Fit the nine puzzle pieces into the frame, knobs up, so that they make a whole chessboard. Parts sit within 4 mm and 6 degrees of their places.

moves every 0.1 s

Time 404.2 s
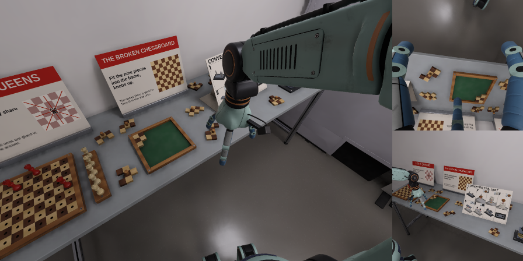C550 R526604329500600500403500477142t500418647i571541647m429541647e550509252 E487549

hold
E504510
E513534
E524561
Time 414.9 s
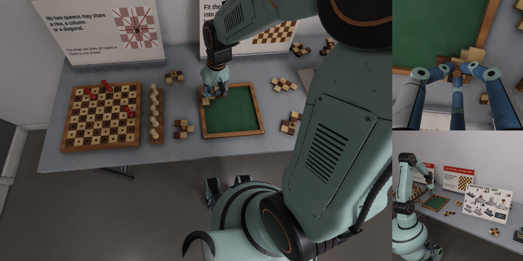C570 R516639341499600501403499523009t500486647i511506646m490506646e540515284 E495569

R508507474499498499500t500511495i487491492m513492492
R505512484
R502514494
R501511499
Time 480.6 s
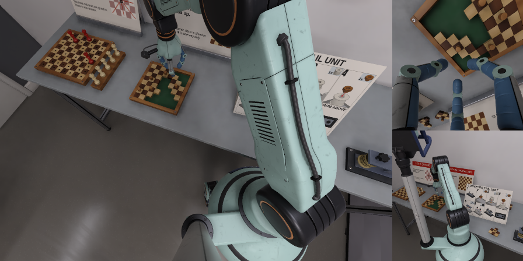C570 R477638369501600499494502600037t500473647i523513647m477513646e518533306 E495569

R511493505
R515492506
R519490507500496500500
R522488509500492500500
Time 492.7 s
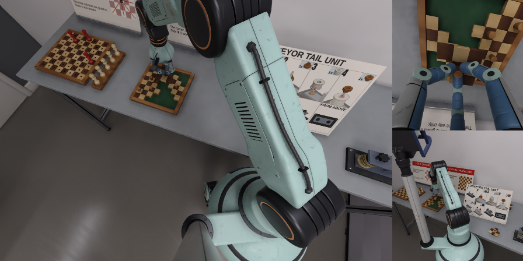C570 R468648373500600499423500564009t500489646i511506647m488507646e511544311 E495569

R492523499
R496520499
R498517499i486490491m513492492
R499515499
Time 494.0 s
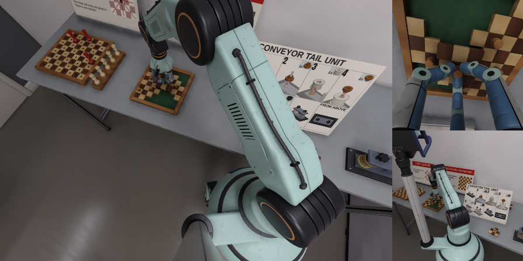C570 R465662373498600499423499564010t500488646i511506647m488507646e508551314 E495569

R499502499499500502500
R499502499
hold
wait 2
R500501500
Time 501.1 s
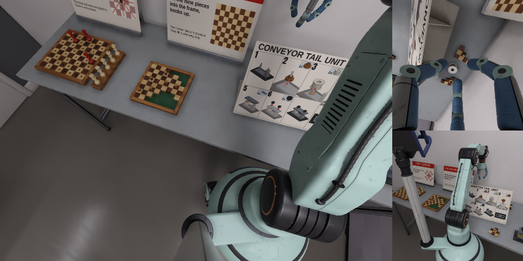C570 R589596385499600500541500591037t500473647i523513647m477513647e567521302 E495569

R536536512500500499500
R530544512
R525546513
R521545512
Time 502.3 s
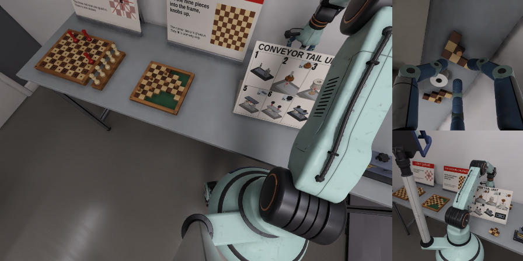C570 R609645393499600500541500591037t500473647i523513647m477513647e581547321 E495569

R500523501
R500520501
R499516500
R499511500
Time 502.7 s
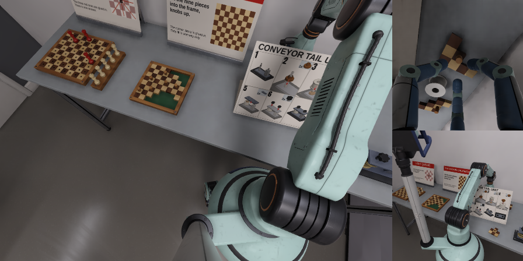C570 R609656394499600500541500591037t500473647i523513647m477513647e581551323 E495569

R499507500
R500505500
hold
hold
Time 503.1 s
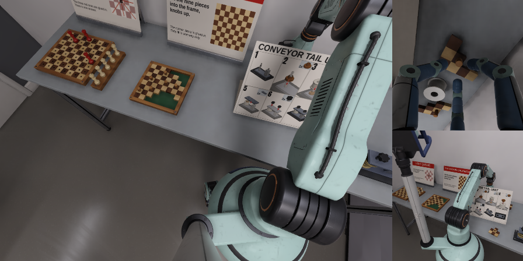C570 R609658394499600500541500591037t500473647i523513647m477513647e582552323 E495569

R500500500
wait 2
R500503501
R501506502
R502510503
R502512503
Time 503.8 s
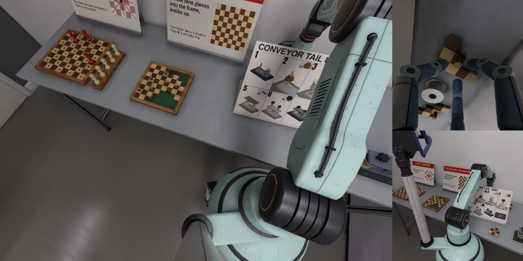C570 R609660395499600500541500591037t500473647i523513647m477513647e582554324 E495569

R501514502
R500514501
R500511500
R500508500
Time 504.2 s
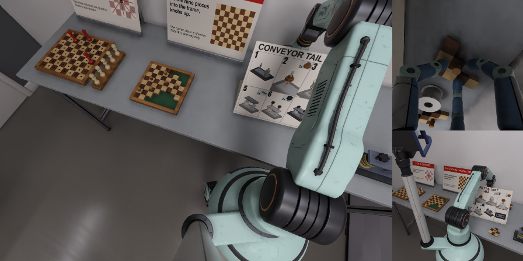C570 R609666395499600500541500591037t500473647i523513647m477513647e583558326 E495569

hold
hold
hold
Rt500505500i495497500m504498500
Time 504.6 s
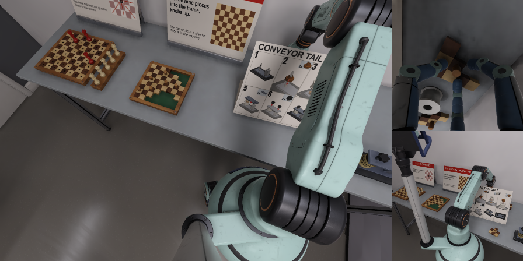C570 R609667395499600500541500591037t500473647i523513647m477513647e583558326 E495569

hold
Rt500505500m504498500
Rt500505500i495497500m504498500
Rt500505500i495497500m504498500
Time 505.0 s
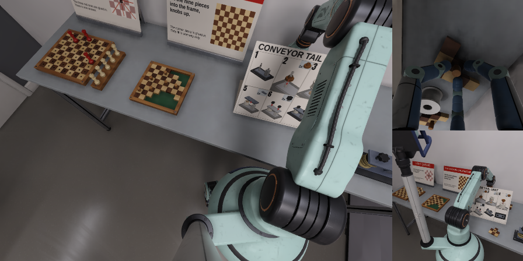C570 R609667395499600500541500591024t500480647i517510647m482511647e583558326 E495569

Rt500505500i495497500m504498500
Rt500505500i495497500m504497500
Rt500505500i495497500m504497500
Rt500505500i495497500m504497500
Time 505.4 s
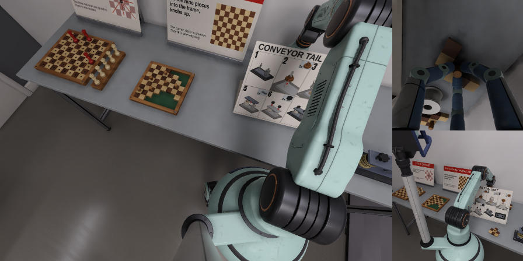C570 R609667395499600500541500591013t500486647i512507647m486508647e583558326 E495569

Rt500505500i495497500m505498500
Rt500503498i496498497m504498498
R500501500t500506496i491495494m509495495
Rt500510494i486492490m513492491
Rt500511494i485492491m514492491
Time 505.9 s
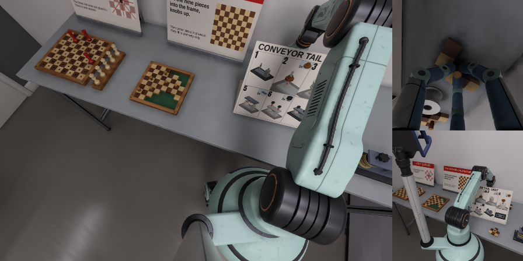C570 R609667395499600500541500591010t500487646i510506647m488507646e583558326 E495569

Ri486492492m513493492
R500499500t500510495
R500498500
R500496500
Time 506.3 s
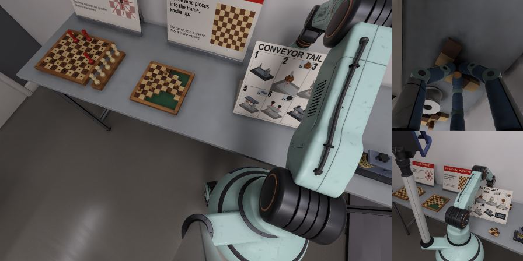C570 R609667395499600500541500591010t500487646i510506646m488507646e583558326 E495569

R500493500
R500490500
R501487499
R501485499
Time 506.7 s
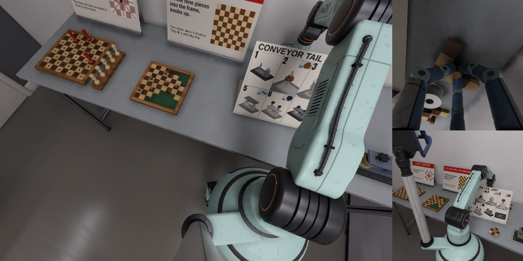C570 R609663395499600500541500591010t500487646i510506646m488507646e582556325 E495569

R500481500
R499478500
R500475501
R500473501
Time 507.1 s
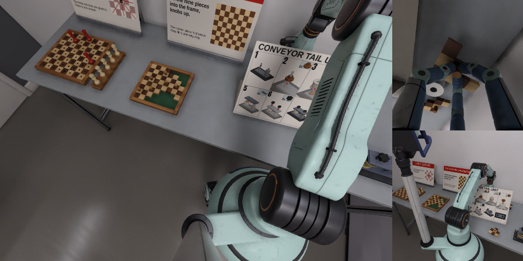C570 R609654395499600500541500591010t500487646i510506646m488507646e582551323 E495569

R499470501
R499467500
R499464500
R498461499
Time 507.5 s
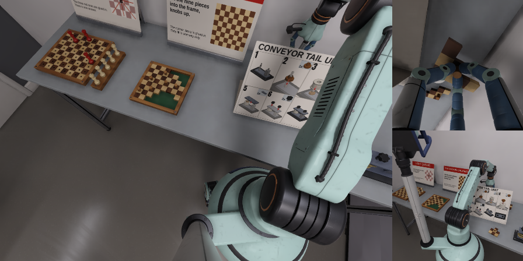C570 R609640395499600500541500591010t500487646i510506646m488507646e580545320 E495569

R496458498i487493492m513492492
R494455497
R492453496
R488453495
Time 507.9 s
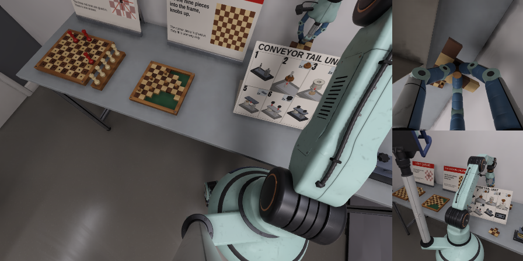C570 R607620394500600501541500591010t500487646i510506646m488507646e577537314 E495569

R484454494
R481455494499499500500
R478455494499496500500
R474458493499492500500
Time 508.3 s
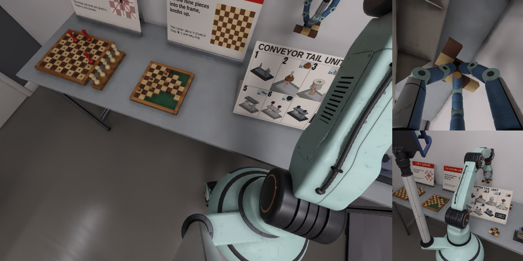C570 R599600391500600500539500592010t500487646i510505646m487507646e572529309 E495569

R468465492500487500500
R462475492500484501500
R456485492499482501500
R453493492499482500500
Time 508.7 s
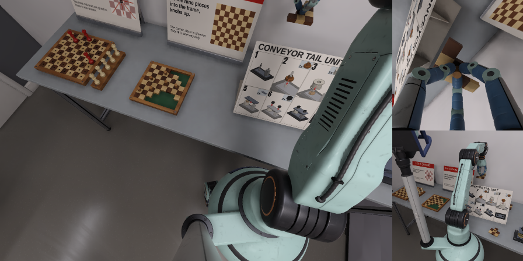C570 R583589387500600500518500598010t500487646i510505646m487507646e565522303 E495569

R453500492500482500500
R452502492500482500500
R452502492500483501500
R451502493500483501500
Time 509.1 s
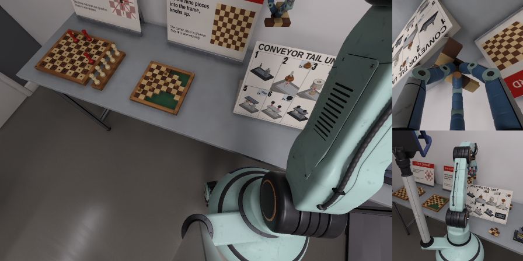C570 R565589384500600500494500600009t500487646i510505646m487507646e556517297 E495569

R451502493500482500500i487494493m513492492
R451501492499482500500
R451500492499483501500
R452503494500483501500
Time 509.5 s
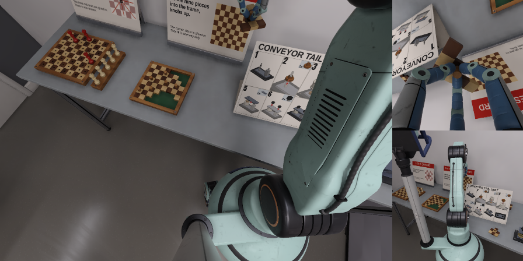C570 R541590380500600500465500594010t500487646i510506646m487507646e549516295 E495569

R453509495500482501500
R455516496500482501500
R458524497500482500500
R462530500500483500500
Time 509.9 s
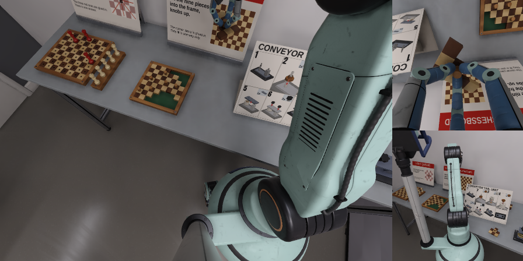C570 R521596378500600500441500581009t500487646i510506646m487507646e542517295 E495569

R464536501500483501500
R466540502500482501500
R469541502500482501500
R471540502500483500500
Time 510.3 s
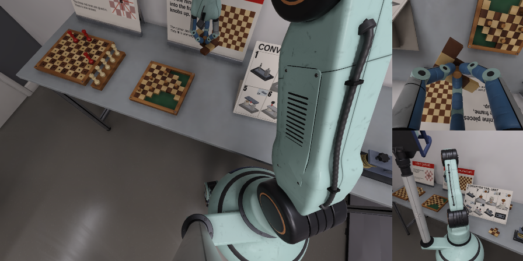C570 R506613378500600499422500563009t500487646i510506646m487507646e535523301 E495569

R472541502500482500500
R472539503501483501500
R473537503501484501500
R475533502500487500500
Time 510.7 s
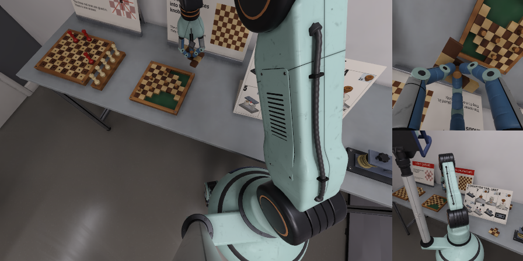C570 R494630379500600499409500541009t500487646i510506646m487507646e527531308 E495569

R476531502500490500500
R480529502501494501500
R483528502
R487527501
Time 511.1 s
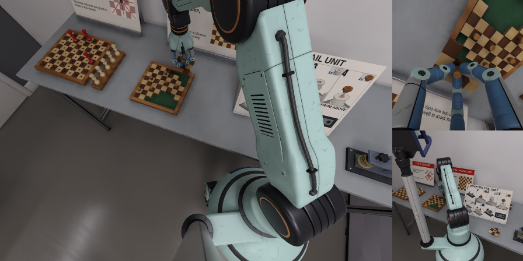C570 R485643380500600500405500532009t500487646i510506646m487507646e521539313 E495569

R489526501
R492525501
R496523500500500500500
R499519500
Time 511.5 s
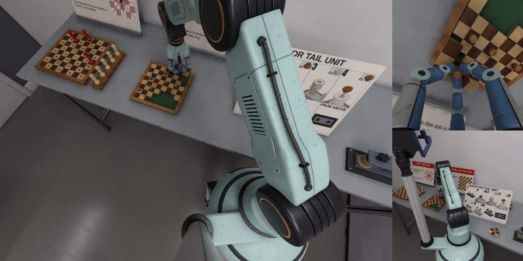C570 R482653380500600500405500532009t500487646i510506646m487507646e517546316 E495569

R500516500
R500513499
R500510499
R500507500
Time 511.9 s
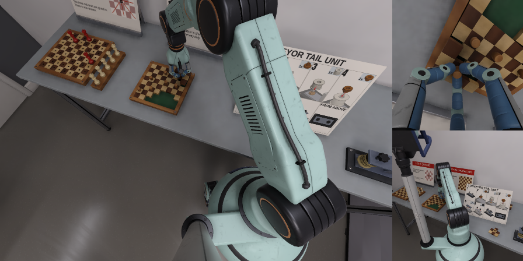C570 R481659380500600500405500532009t500487646i510506646m487507646e517549317 E495569

R500505500
R500503500
hold
hold
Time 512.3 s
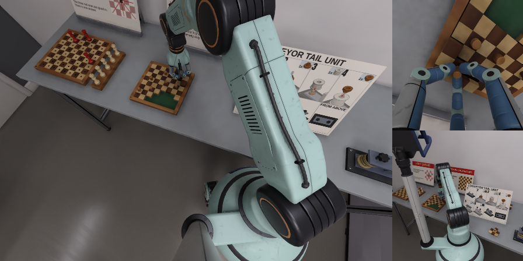C570 R481661380500600500405500532009t500487646i510506646m487507646e516549318 E495569

hold
R499501500
R498502500501498500500
hold
R499501500501498499500
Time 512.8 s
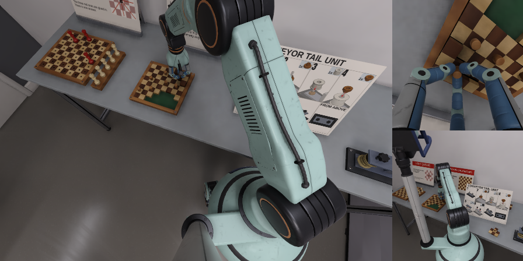C570 R481662380500600501405500530009t500487646i510506646m487507646e516550318 E495569

hold
hold
hold
R500501500m514492491
hold
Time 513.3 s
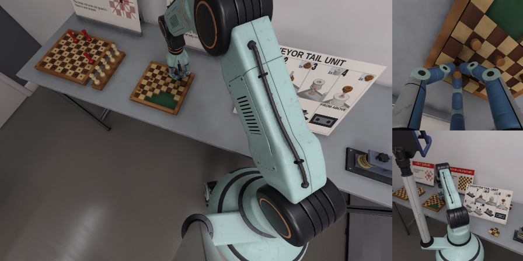C570 R481663380501600501404500529009t500487646i510506646m487506646e516550318 E495569

R499501500500499500500
Rt499508496i490496495m512493493
Rt499507497i492497496m510494495
hold
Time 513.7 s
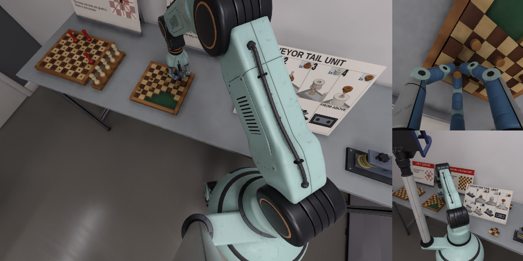C570 R481663380501600501404500528010t500487646i510506646m487507646e515550318 E495569

R501500500499500500500t499507497m511494494
R501499500498500502500t499507497
R501498500497500503500
R501498501497500503500
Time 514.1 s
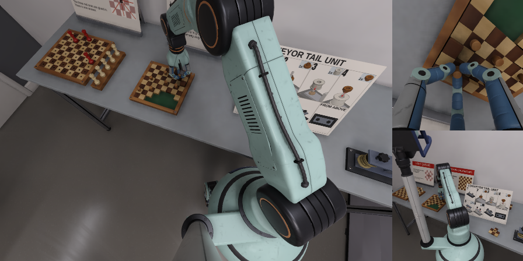C570 R481662380498600498404499528010t500487646i510506646m487507646e516550318 E495569

R502500501498500503500
R501501500499500503500
R501500499499501503500
R501500500
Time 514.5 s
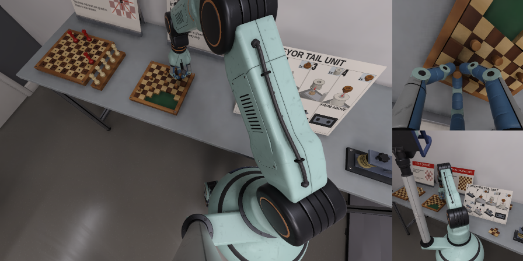C570 R481662380494600496404496529010t500487646i510506646m487507646e518550319 E495569

hold
hold
hold
R500500501500499499500
R500500502501498499500
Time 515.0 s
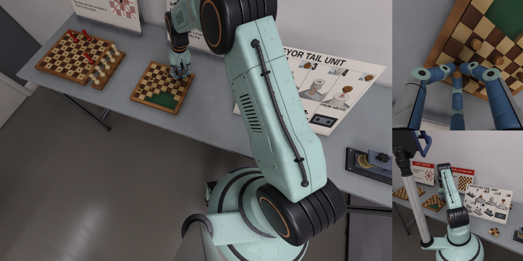C570 R481663381494600496404496528010t500487646i510506646m487507646e518551320 E495569

R499501501501499498500
R499501500501500498500
R499502499502500497500
R499502499502500496500
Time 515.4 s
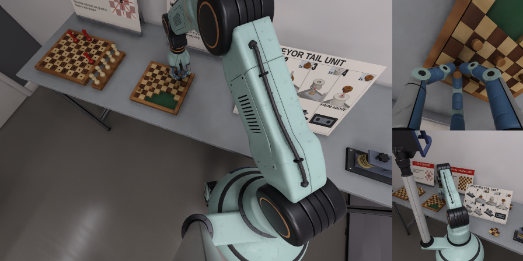C570 R481663381498600498404499527010t500487646i510506646m487507646e517551319 E495569

hold
R499500500
hold
hold
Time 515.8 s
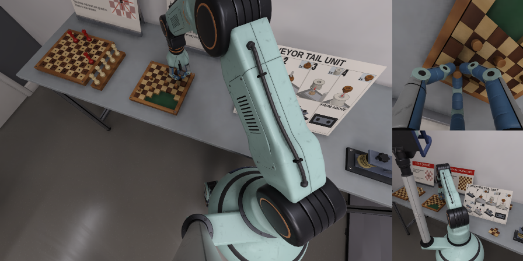C570 R481663381500600499404500528010t500487646i510506646m487507646e516551319 E495569

R500502500501500499500
R500503499502500498500
R500504499
R501504500
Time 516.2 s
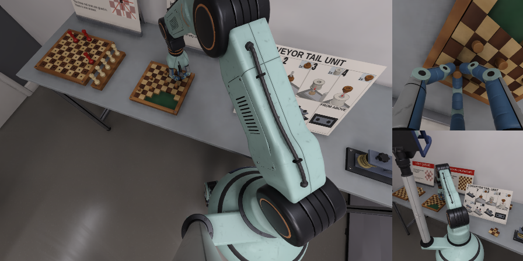C570 R481665380501600500404501528010t500487646i510506646m487507646e515551318 E495569

R501504500
R501504500
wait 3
Rt499505497i494497497m509495495
Rt500502499i498499499m503498499
Rt500499500i501500500m499500500
Rt500497500i503502500m497501500
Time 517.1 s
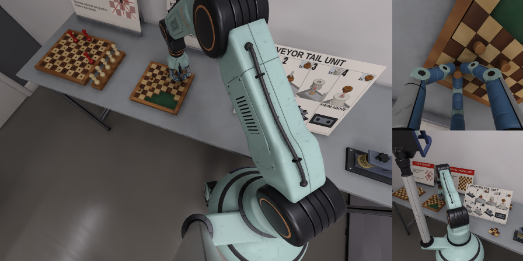C570 R481666380501600500404501528011t500487646i511507647m487507646e515552319 E495569

Rt500495500i504502500m496502500
Rt500491500i508505500m493504500
Rt500493500i507504500
Ri504503500m498502500
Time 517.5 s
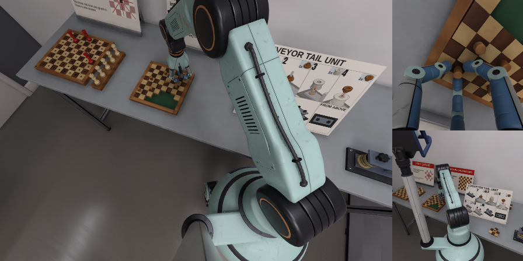C570 R481666380501600500404501528026t500479646i518510647m481511646e515552319 E495569

hold
hold
R500499500t500496500i504502500m497502500
R500497500m496502500
R500494500
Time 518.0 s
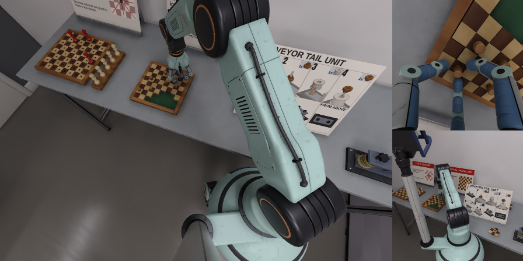C570 R481665380501600501404501528035t500475646i522513647m478513646e515552319 E495569

R500491500
R500487500
R500484500
R499480500
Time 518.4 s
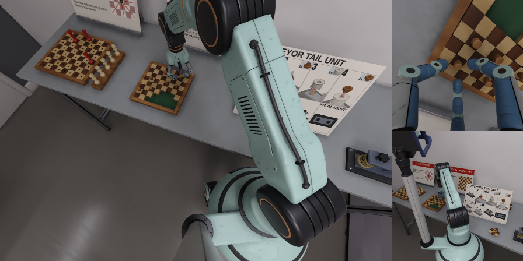C570 R481659380501600501404501528037t500474646i523513647m477513646e516549317 E495569

R500478500
R502475500
R506473499
R510471499
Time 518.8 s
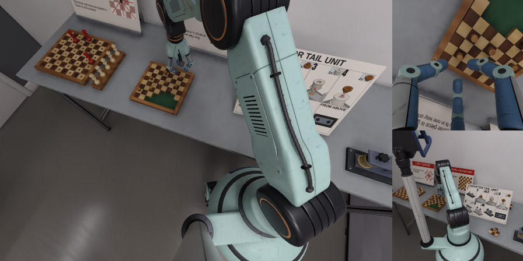C570 R483648380501600501404501528037t500474646i523513647m477513646e518543314 E495569

R514469498
R519468497499499500500
R523467496499498500500
R528465497500498500500
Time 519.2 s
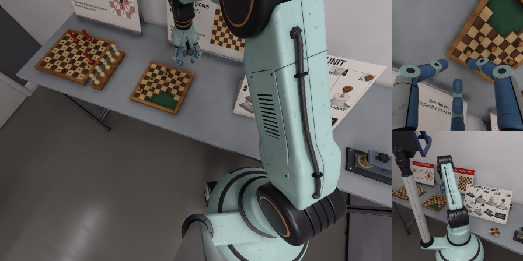C570 R492634379501600500403501526037t500474646i523513647m477513646e524534309 E495569

R531464497500498499500
R534461496499498499500
R536458495499498500500
R536458496500498500500
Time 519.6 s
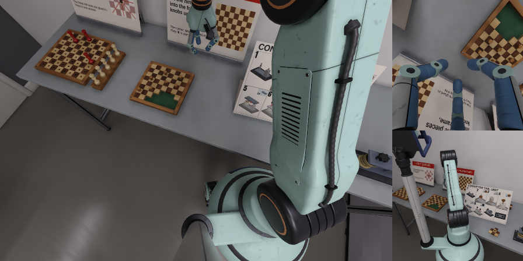C570 R507616377501600500403501523037t500474646i523513647m477513646e533524302 E495569

R535459497500498500500
R535460497499498500500
R536462497499498499500
R541468499499498499500
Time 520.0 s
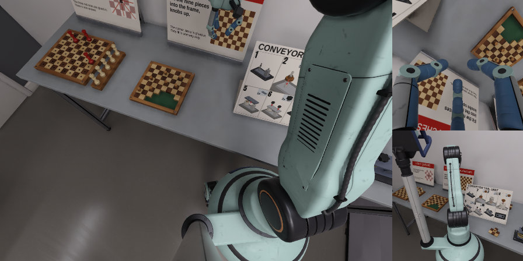C570 R522599376501600500402501520037t500474646i523513647m477513646e541517295 E495569

R547474500499498500500
R552484502500498500500
R555492502500497499500
R555498503
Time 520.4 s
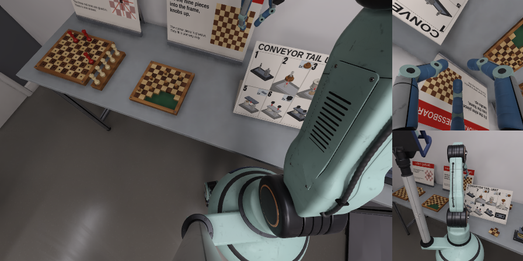C570 R545593377500600500401500516037t500474646i523513647m477513646e549514292 E495569

R554499504500498500500
R554499504500498500500
R554498504500498499500
R554499504500498499500
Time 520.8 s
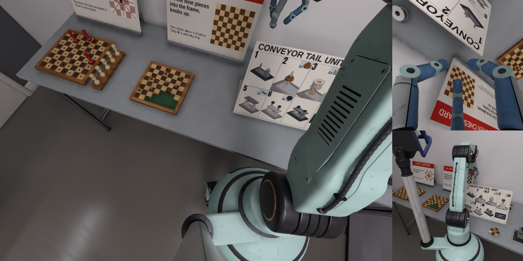C570 R568593379500600500401500513037t500474646i523513647m477513646e557515294 E495569

R554500504500498500500
R555501503500498500500
R555502502500497499500
R553503502
